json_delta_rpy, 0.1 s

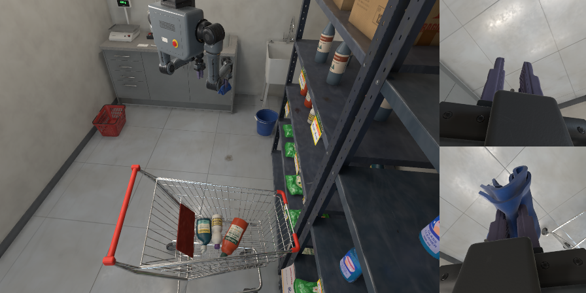R 399 -61 1060, -1 0 -100, 0 -100 0, 16. L 377 205 1060, 0 0 -100, -99 13 0, 24. Base. Camera -1081 -1216 2093, 57 46 -68, 64 -77 1

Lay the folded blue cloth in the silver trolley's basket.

{"right": {"grip": 0.10}, "base": {"forward": -17.3, "left": -24.1, "turn_left": -0.8}}
